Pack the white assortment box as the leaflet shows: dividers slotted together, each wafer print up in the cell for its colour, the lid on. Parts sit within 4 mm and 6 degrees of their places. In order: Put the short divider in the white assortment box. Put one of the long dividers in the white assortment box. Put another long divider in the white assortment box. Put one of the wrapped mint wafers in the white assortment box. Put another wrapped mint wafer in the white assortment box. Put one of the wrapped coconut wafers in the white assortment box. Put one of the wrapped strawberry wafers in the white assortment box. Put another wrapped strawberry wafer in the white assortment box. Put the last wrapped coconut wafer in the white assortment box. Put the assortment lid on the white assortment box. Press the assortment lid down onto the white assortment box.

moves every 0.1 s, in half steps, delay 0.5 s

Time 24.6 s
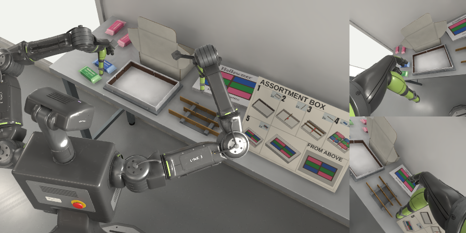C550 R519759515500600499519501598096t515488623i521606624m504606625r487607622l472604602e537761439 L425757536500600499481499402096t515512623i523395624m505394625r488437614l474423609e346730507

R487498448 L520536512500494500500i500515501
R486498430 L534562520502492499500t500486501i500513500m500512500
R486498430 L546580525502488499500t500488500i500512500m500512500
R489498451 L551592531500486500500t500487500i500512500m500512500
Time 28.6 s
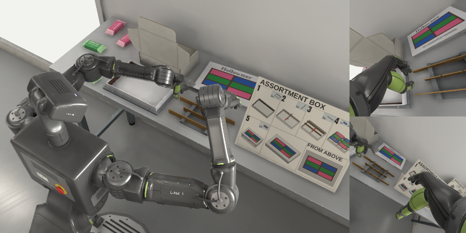C550 R531759466499600499557501582096t515488623i521606624m504606625r487607622l472604602e524761391 L496810540500600500466500406025t515473625i524433625m506434625r490459566l479461559e411758531

B503504484
hold
hold
hold
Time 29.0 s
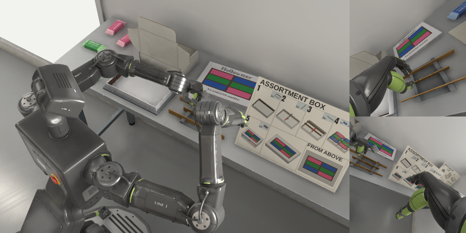C550 R533759449499600499571501570096t515488623i521606624m504606625r487607622l472604602e512761376 L512810528500600500449500414025t515473625i524433625m506434625r490459566l479461559e427758536

hold
L500524504e505530498
L502544505e508548497
L501536503
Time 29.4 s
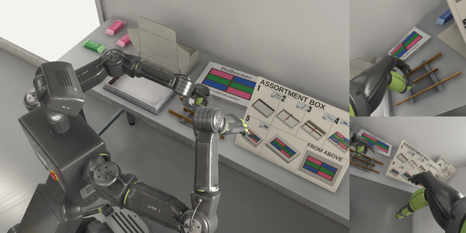C550 R533759443499600500575501566096t515488623i521606624m504606625r487607622l472604602e507761372 L517810524500600500444500417025t515473625i524433625m506434625r490459566l479461559e432758536

hold
hold
hold
hold
